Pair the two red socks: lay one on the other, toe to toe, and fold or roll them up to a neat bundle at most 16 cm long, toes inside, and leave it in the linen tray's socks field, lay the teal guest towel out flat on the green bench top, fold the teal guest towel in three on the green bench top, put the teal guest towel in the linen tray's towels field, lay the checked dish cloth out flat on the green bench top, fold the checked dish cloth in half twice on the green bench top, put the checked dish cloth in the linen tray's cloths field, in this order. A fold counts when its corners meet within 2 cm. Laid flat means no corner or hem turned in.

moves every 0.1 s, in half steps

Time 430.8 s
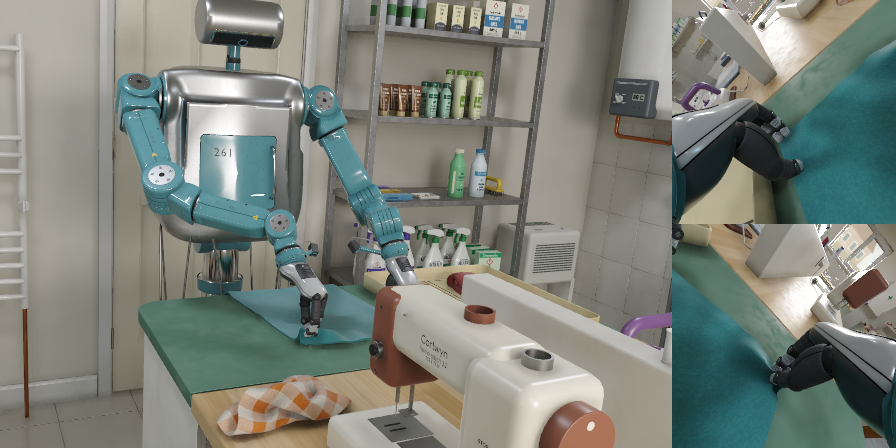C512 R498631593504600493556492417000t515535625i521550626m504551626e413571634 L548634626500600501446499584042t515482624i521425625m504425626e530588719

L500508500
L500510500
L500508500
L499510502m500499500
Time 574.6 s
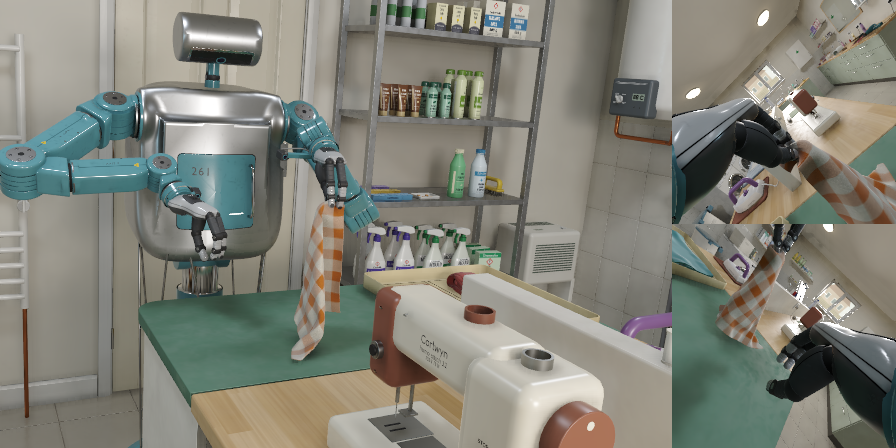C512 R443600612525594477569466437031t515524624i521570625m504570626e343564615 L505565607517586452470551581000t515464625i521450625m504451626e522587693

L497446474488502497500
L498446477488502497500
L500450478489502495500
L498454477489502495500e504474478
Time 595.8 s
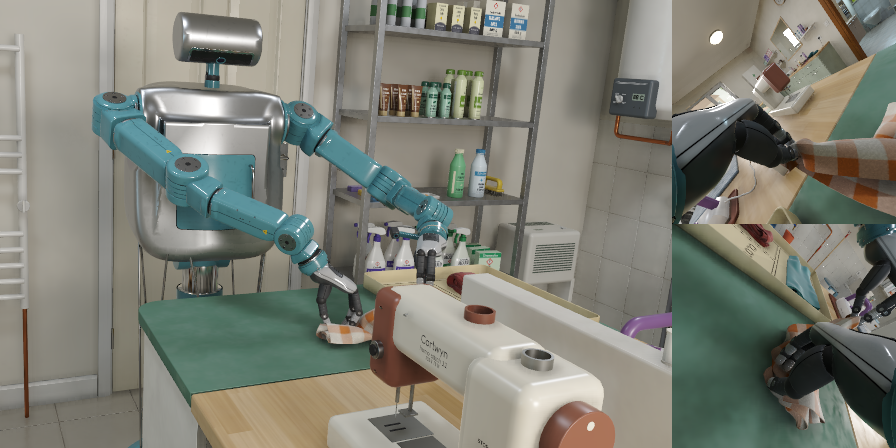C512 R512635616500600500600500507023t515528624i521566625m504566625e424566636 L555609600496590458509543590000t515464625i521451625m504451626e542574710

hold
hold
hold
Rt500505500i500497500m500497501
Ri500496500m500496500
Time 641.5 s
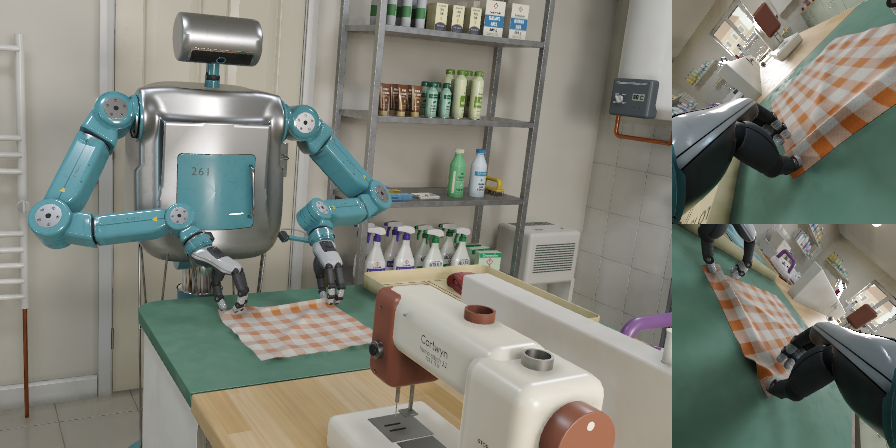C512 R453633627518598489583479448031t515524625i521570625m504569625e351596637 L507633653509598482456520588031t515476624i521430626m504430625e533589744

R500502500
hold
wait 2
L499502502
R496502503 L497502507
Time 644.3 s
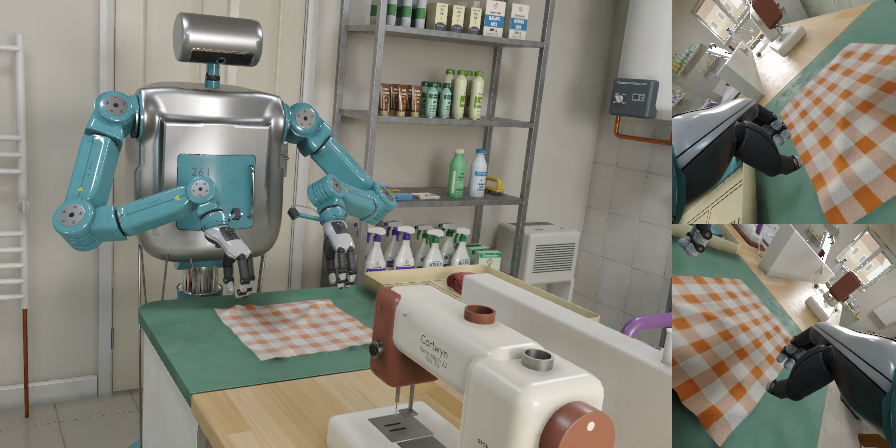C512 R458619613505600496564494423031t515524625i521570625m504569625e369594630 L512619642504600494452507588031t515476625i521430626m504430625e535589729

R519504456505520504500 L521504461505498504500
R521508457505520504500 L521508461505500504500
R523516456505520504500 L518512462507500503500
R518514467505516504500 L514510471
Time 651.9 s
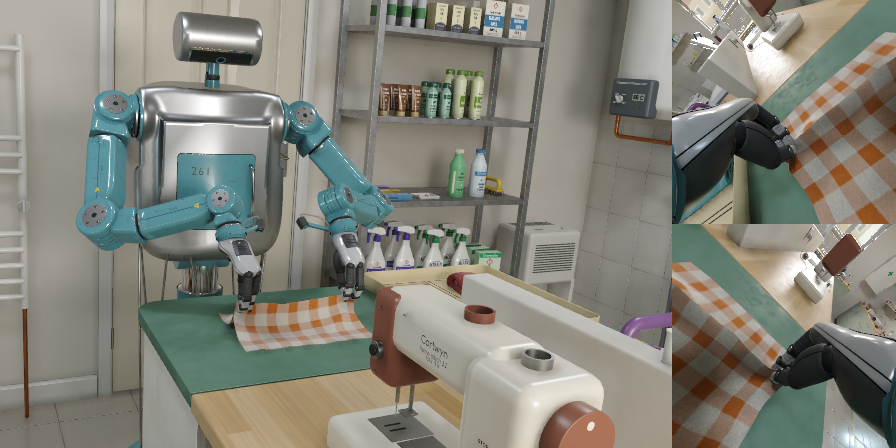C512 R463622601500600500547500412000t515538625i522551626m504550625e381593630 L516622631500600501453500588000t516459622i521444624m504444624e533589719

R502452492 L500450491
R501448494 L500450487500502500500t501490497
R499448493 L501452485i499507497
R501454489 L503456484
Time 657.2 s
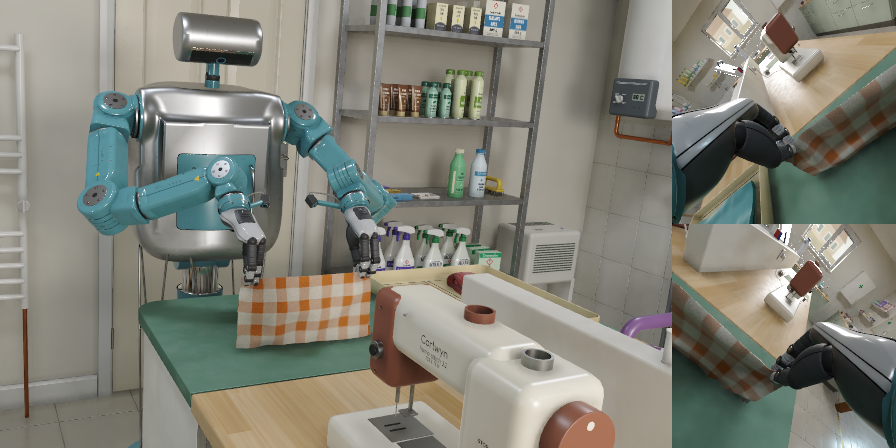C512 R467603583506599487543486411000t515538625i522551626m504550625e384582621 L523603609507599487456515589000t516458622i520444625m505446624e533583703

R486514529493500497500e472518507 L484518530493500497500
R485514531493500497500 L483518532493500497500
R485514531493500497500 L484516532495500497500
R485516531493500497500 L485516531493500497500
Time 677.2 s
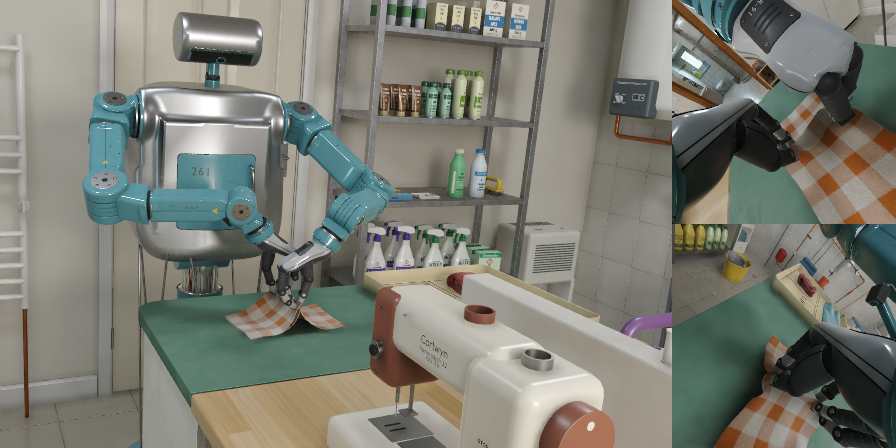C512 R479622634500600500591500542000t514533624i521546624m504547625e387574616 L488622613500600500591500542001t515467624i521451625m505450625e530573688

R504450502 L500448504
R507454503500498500500 L501452503502498501500
R509458504 L504456502
R510460503 L505460503
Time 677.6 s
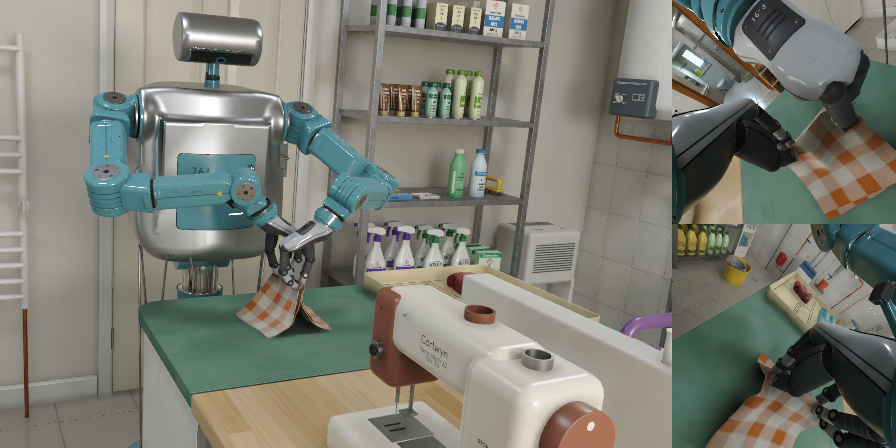C512 R480612635500600500590500543000t514533624i521546624m504546625e389569615 L488611613500600501590500543001t515467624i521451625m505450625e532570688

R511464501502498501500 L505464503500498500500
R513468502 L504468502
R515470505501500498500 L508468502501500498500
R518470509 L511470505
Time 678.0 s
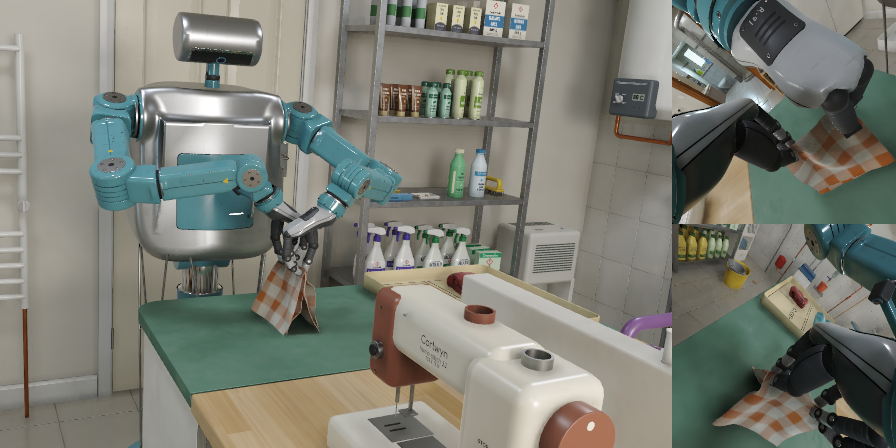C512 R483605635500600501590499544000t514533624i521546624m504546625e392566614 L490604614501600501590499544001t515467624i521451625m505450625e534566688

R520470510501500498500 L515474511501500498500
R525474512502500496500 L523474513502500496500
R529478514 L529474514e519478511
R532478516e531482506 L532478517
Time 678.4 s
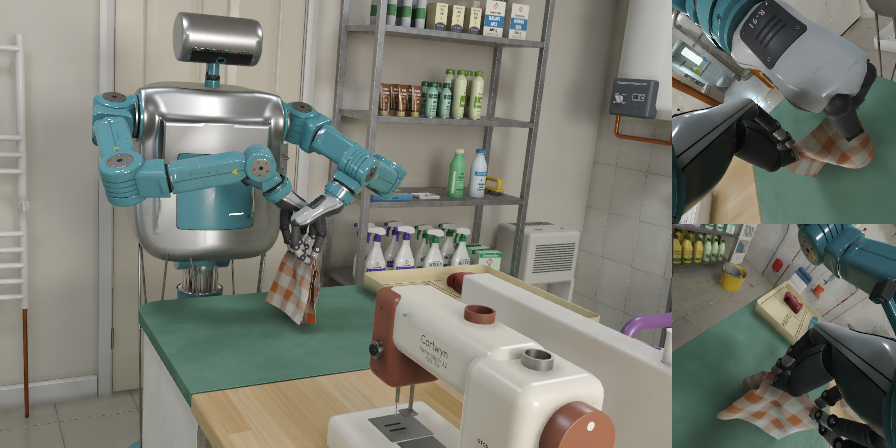C512 R488599638502600502590497544000t514533624i521546624m504546625e397563615 L494598616503600501590497544001t515467624i521451625m505450625e537563689

R533478518501500498500 L536482517503500499500
R536482522502500496500 L540484519
R541484522 L541486517502500496500
R542488523 L541488520
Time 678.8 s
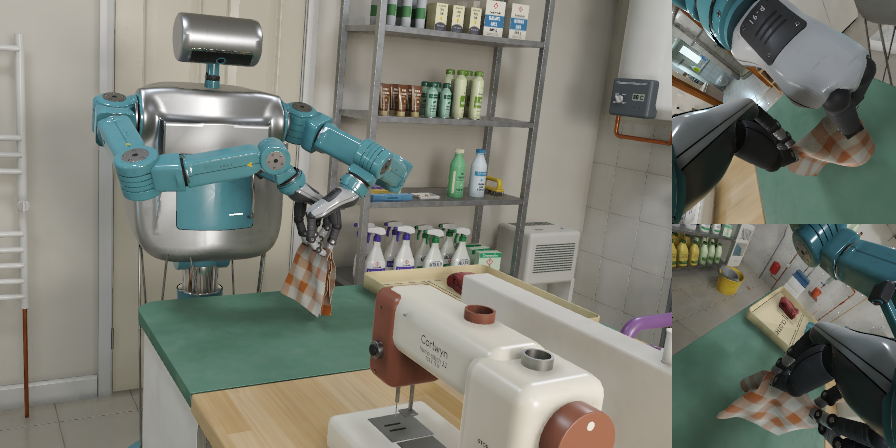C512 R496595642503600503590496543000t514533624i521546624m504546625e405560617 L502595620504600502590495544001t515467624i521451625m505450625e541560694

R539492521501500498500e533482514 L541492520501500498500
R523496511 L527496513
R507500503499500497500
R498500499
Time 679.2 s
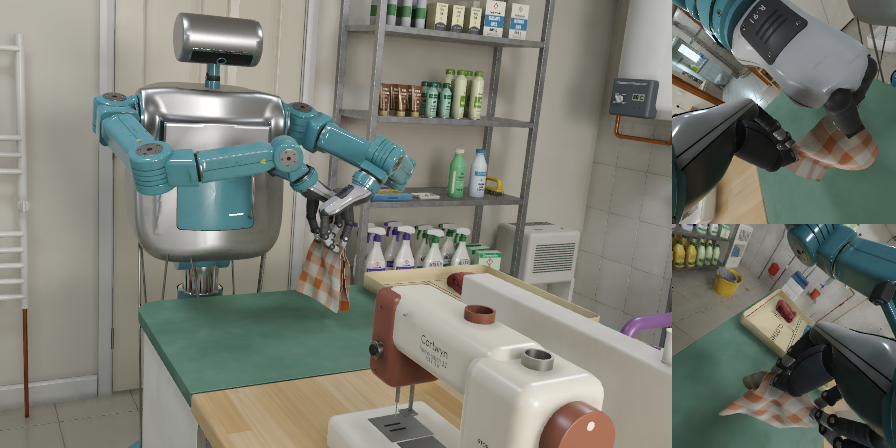C512 R502594645504600503590495544000t514533624i521546624m504546625e409558619 L508593623505600503590495544001t515467624i521451625m505450625e543559697

hold
R500500500
hold
hold
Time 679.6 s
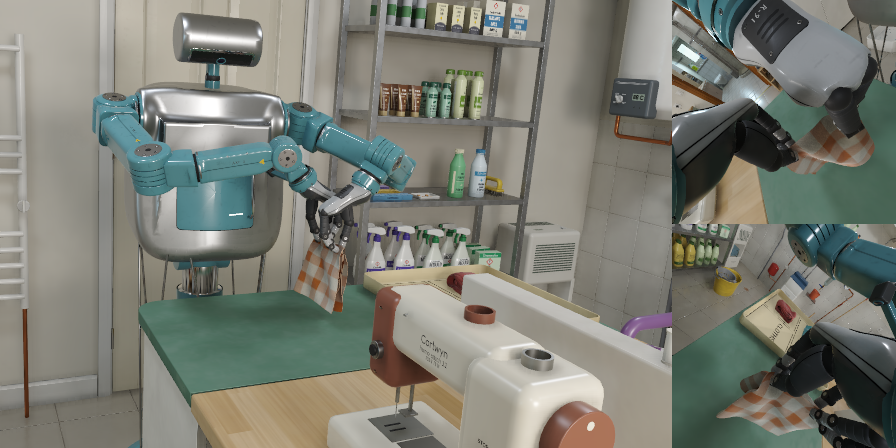C512 R502594645505600503590494544000t514533624i521546624m504546625e409558619 L508593623505600503590495544001t515467624i521451625m505450625e543559696

L500500500
hold
hold
hold
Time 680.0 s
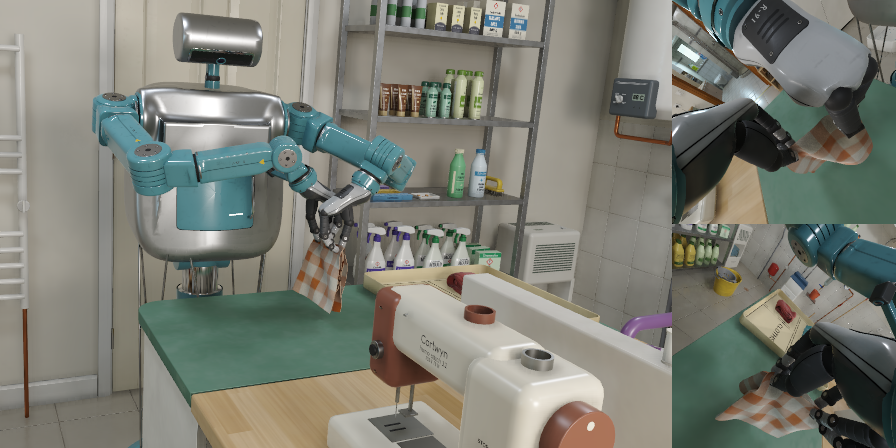C512 R502594645505600503590494544000t514533624i521546624m504546625e409558619 L508593623505600503590495544001t515467624i521451625m505450625e543559696

hold
hold
hold
hold
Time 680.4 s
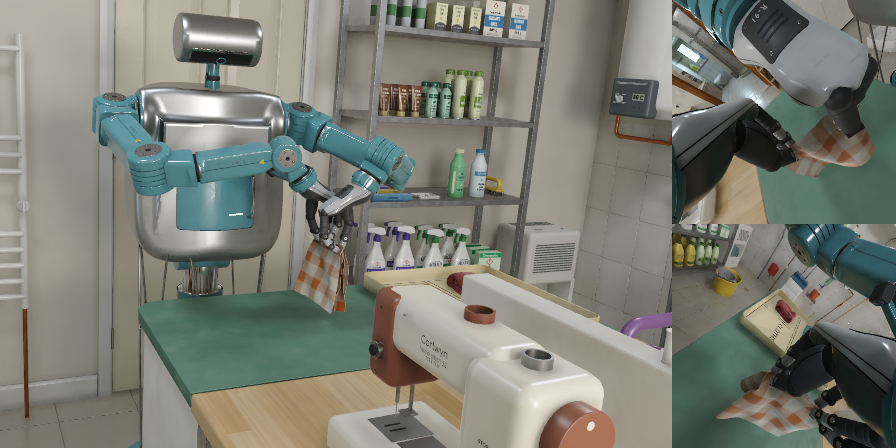C512 R502594645505600503590494544000t514533624i521546624m504546625e409558619 L508593623505600503590495544001t515467624i521451625m505450625e543559697

hold
hold
hold
hold
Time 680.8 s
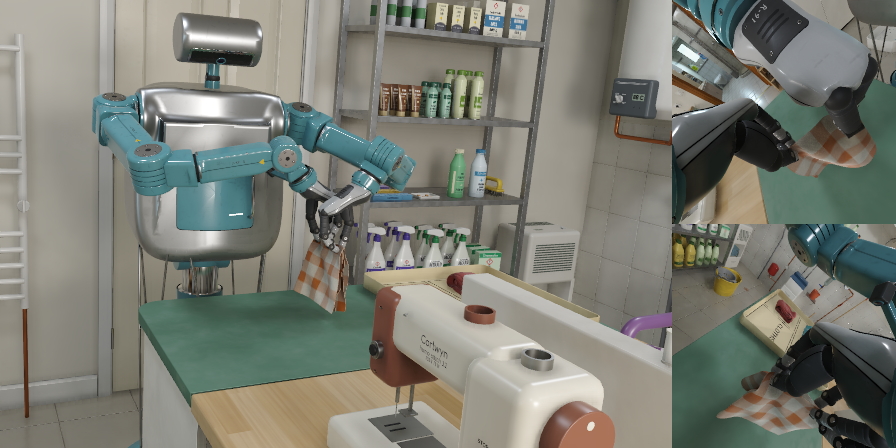C512 R502594645505600503590494544000t514533624i521546624m504546625e409558619 L508593623505600503590495544001t515467624i521451625m505450625e543559697

hold
hold
hold
hold
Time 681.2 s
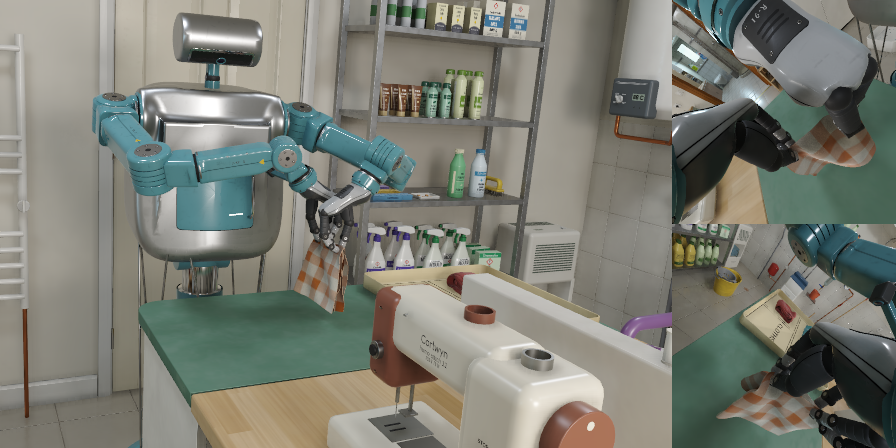C512 R502594645505600503590494544000t514533624i521546624m504546625e409558619 L508593623505600503590495544001t515467624i521451625m505450625e543559697

hold
hold
hold
hold
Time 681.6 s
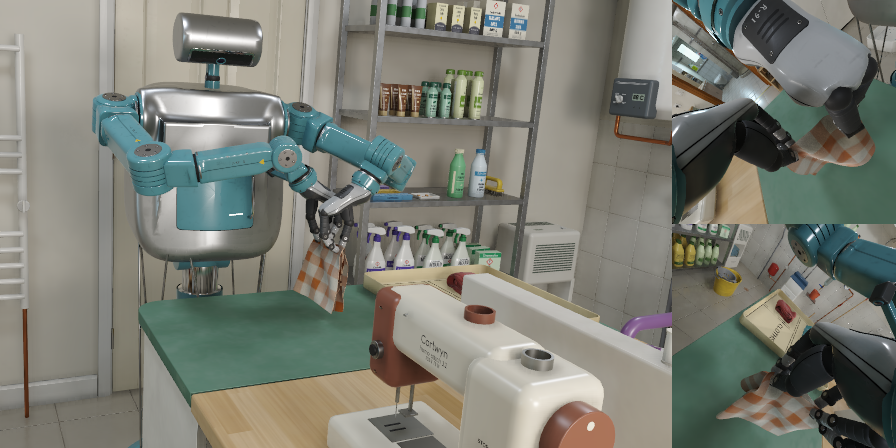C512 R502594645505600503590494544000t514533624i521546624m504546625e409558619 L508593623505600503590495544001t515467624i521451625m505450625e543559697

R500502500504500491500 L502504501505500489500
R498504499511500481500 L502508501510500478500
R497506496514500476500 L500510500512500475500
R498506499512500475500 L502510501512500475500
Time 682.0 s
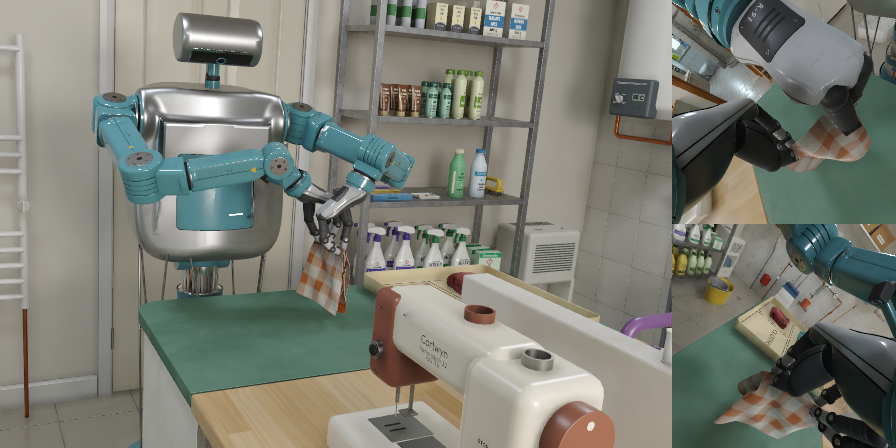C512 R502594645514599508589484543000t514533624i521545624m504546625e404564618 L509595623515599507589484543001t515467624i521451625m505450625e542558693

R501508503512500475500 L504508502512500475500
R501508503512500475500 L503510504511500477500
R499508502511500477500 L501510503511500477500
R498506499511500477500 L502510501512500475500
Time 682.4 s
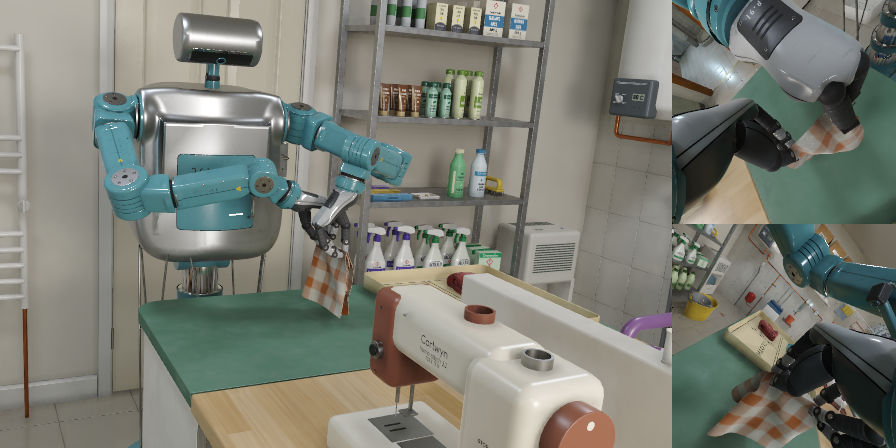C512 R503596645534593517583462540000t514533624i521545624m504546625e397573619 L510597624534592517583462541001t515467624i521451625m505450625e539555688

R499508502514500476500 L502510501512500475500
R499508502514500476500 L501512503514500476500
R501510503512500475500 L501512503514500476500
R502508501511500477500 L501512503510500478500
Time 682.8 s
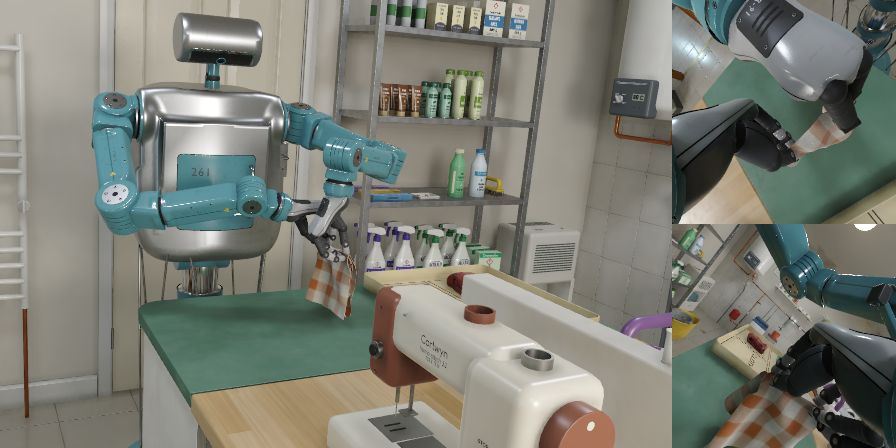C512 R503597646550583525575444536000t514533624i521545624m504546625e392582624 L511599625551582525574443536001t515467624i521451625m505450625e535553682

R503506499507500486500 L500508500507500486500
L500502500
hold
hold
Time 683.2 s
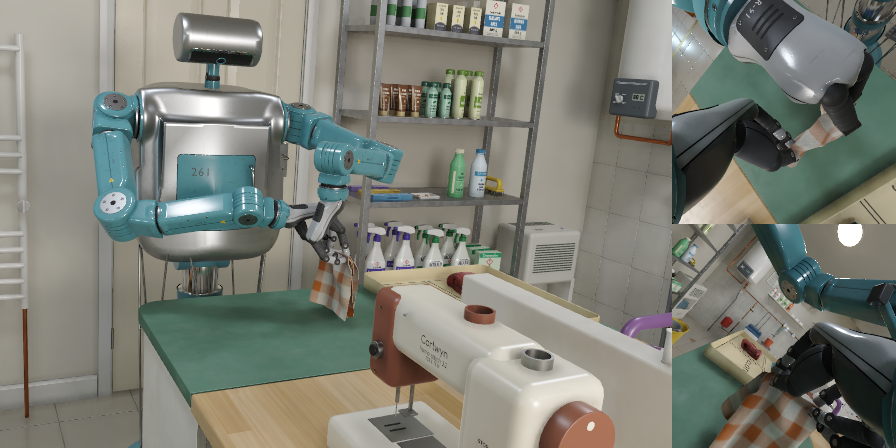C512 R504597646555579527571438535000t514533624i521545624m504546625e391586626 L512600625556578528570438534001t515467624i521451625m505450625e533553680

hold
hold
hold
hold
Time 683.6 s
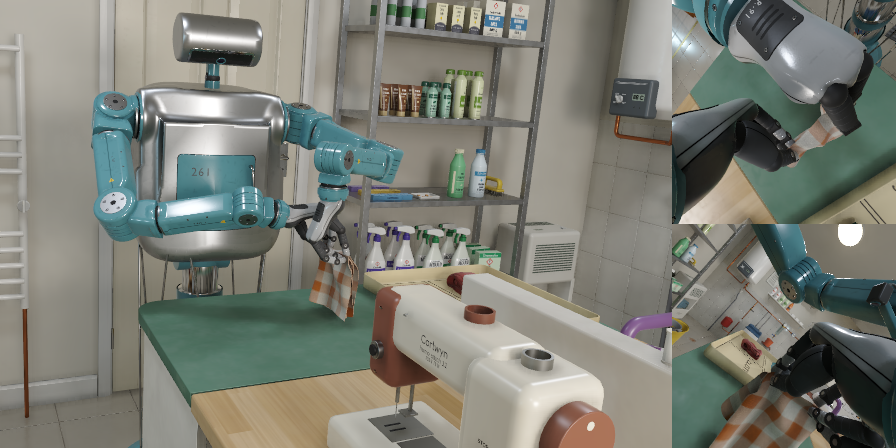C512 R504597646555579527571438535000t514533624i521545624m504546625e391585626 L512600625556578527570438534001t515467624i521451625m505450625e533553680

hold
hold
hold
hold
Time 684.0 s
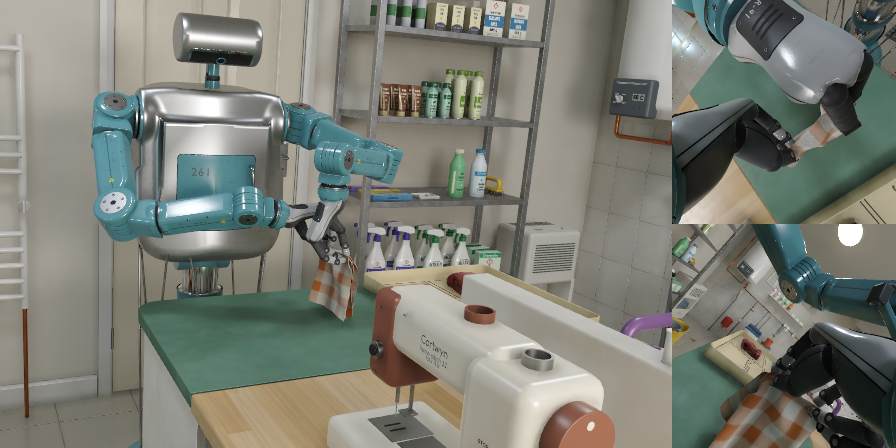C512 R504597646555579527571438535000t514533624i521545624m504546625e391585626 L512600625556578527570438534001t515467624i521451625m505450625e533553680

R500506500504500491500 L504506502
R500512500509500482500 L505512503
R499516502511500481500 L505516503499500502500
R501516503511500481500 L504514500
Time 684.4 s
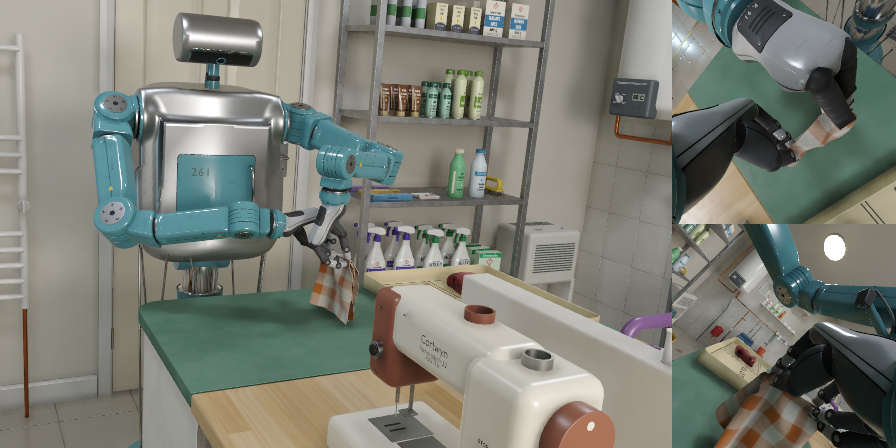C512 R504599646564570532563429531000t514533624i521545624m504546625e390591631 L512602625555579527571439535001t515467624i521451625m505450625e534554681

R502516501510500478500 L504514500
R500516500510500478500 L504514500
R498518499510500478500 L503514499
R497518496510502480500 L499514497497500501500
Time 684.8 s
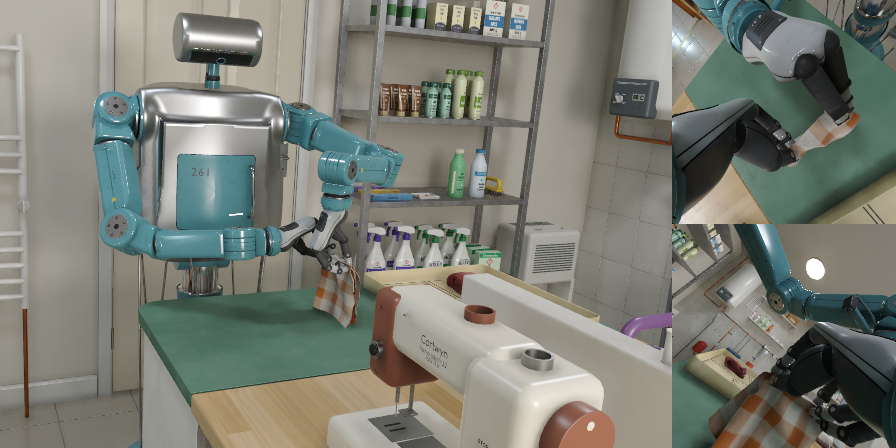C512 R504602646574556537551417525000t514533624i521545624m504546625e391599641 L513605625555579527571439535001t515467624i521451625m505450625e534556682

R492516494506500487500 L491516496
R485516490503500493500 L484516492
R476516484 L476514486e484500483
R472516484502500496500 L470512484
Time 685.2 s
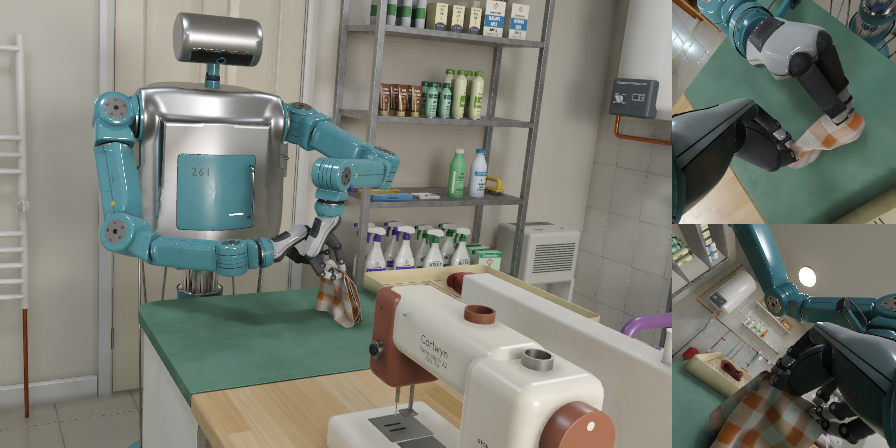C512 R501606644577551538546414522000t514533624i521545624m504546625e389602645 L509608623555579526571439535001t515467624i521451625m505450625e532557680

R472512484501500498500 L469512485
R471512486499500502500e474502490 L469514485
R472508484498500504500 L469510485
R472508484 L468508484
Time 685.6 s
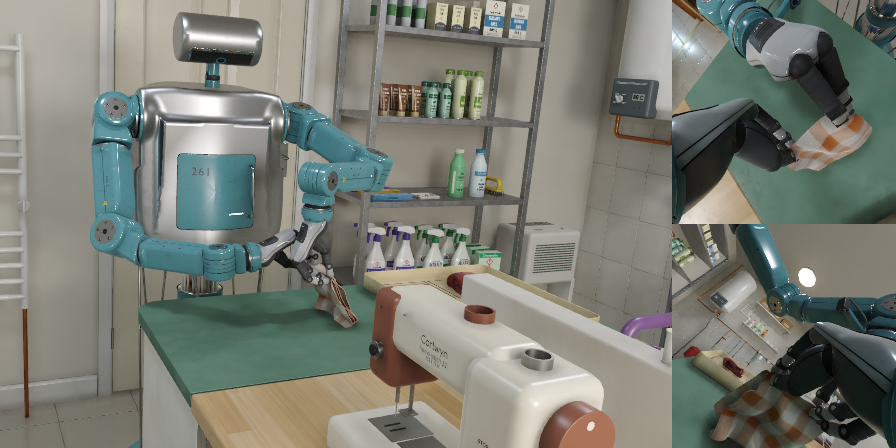C512 R494608641577552537547415523000t514533624i521545624m504546625e384602644 L502611620555579526571439535001t515467624i521451625m505450625e527558676

R469508485499500502500 L466506484
R468506487498498504500 L468506484
R480502490 L480504490
hold
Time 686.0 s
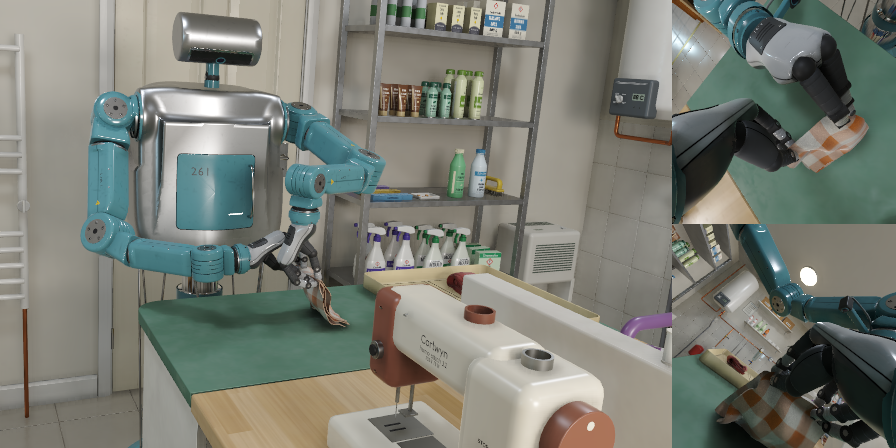C512 R489609639576554538548416524000t514533624i521545624m504546625e379602643 L497612617555579526571439535001t515467624i521451625m505450625e522558673

hold
hold
hold
hold
hold
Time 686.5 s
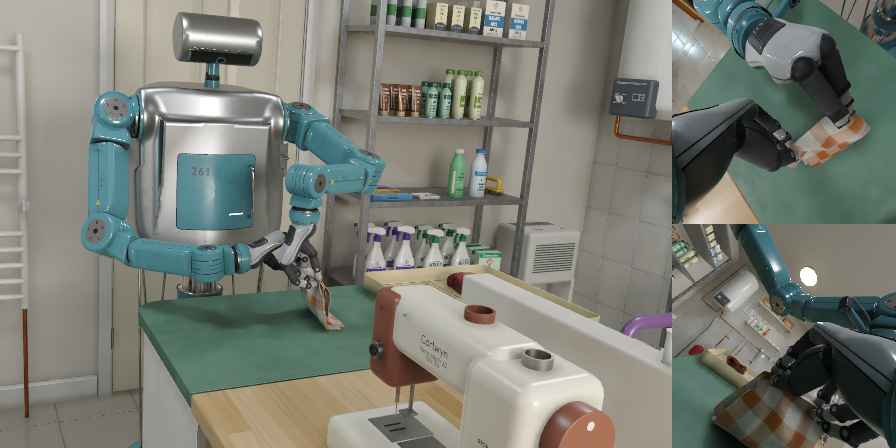C512 R489609639576554538548416524000t514533624i521545624m504546625e379602643 L497612617555579526571439535001t515467624i521451625m505450625e522558673

R487508494499502502500 L489506495501500498500
R474516490498502504500 L477512487
R468520487497500505500 L474516485501500498500
R470518488497500505500 L475516488501500498500
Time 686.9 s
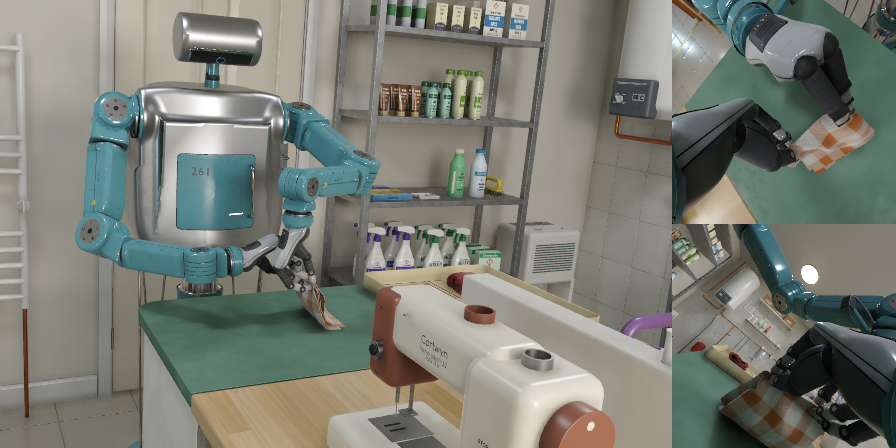C512 R485612637575556536550417524000t514533624i521545624m504546625e376603643 L493614615556579527571438535001t515467624i521451625m505450625e518559670

R474518490497500507500 L477516489501500498500
R475516492497500507500 L475516488
R474516490497500505500 L473518487501502498500
R474516490497500505500 L475518488
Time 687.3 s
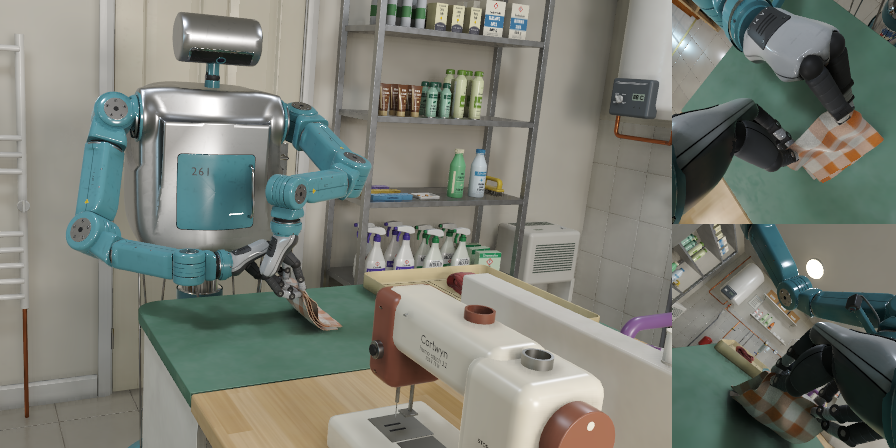C512 R479615635572560535554420526000t514533624i521545624m504546625e371603642 L488618613557578527570437534001t515467624i521451625m505450625e512561667

R475516488497500507500e477494489 L477518487501500498500
R478516490497500507500 L477518487
R480516490497500507500 L477518487
R479516492497500507500 L479516488
